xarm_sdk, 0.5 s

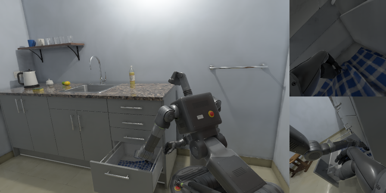R 222 189 485, -40 85 -35, 91 42 0, 21, tips 15 28 124, 21 64 125, 4 65 125, -12 65 122, -28 67 109. L 536 219 215, 14 -19 -97, -56 79 -23, 0, tips 11 -42 124, 17 -50 125, 6 -45 63, -10 -43 56, -22 -41 51. Camera -811 829 1250, 88 -41 -24, -43 -90 -6
right.set_servo_cartesian([222.4, 189.2, 485.0, -180.0, -69.7, 115.0])
right.set_gripper_position(188)
right.move_thumb(15.1, 28.5, 124.4)
right.move_index(21.1, 64.4, 125.2)
right.move_middle(4.0, 65.0, 125.3)
right.move_ring(-12.2, 65.1, 121.8)
right.move_little(-27.7, 67.2, 109.3)
left.set_servo_cartesian([536.5, 218.5, 215.4, -166.7, 0.1, -144.5])
left.set_gripper_position(0)
left.move_thumb(11.4, -41.7, 124.3)
left.move_index(16.9, -49.7, 125.1)
left.move_middle(6.4, -44.8, 62.9)
left.move_ring(-10.4, -42.8, 56.0)
left.move_little(-21.8, -41.4, 51.2)

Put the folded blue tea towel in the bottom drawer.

right.set_servo_cartesian([222.3, 189.2, 485.0, -180.0, -69.8, 115.0])
right.move_thumb(15.1, 28.6, 124.4)
right.move_middle(4.0, 65.2, 125.2)
right.move_ring(-12.1, 64.8, 121.9)
right.move_little(-27.7, 66.7, 109.9)
left.set_servo_cartesian([536.5, 218.3, 206.2, -170.3, -0.2, -148.0])
left.move_thumb(17.0, -64.5, 114.5)
left.move_index(21.1, -27.6, 114.1)
left.move_middle(6.4, -44.1, 63.5)
left.move_ring(-10.7, -43.0, 55.9)
left.move_little(-21.3, -41.5, 51.2)
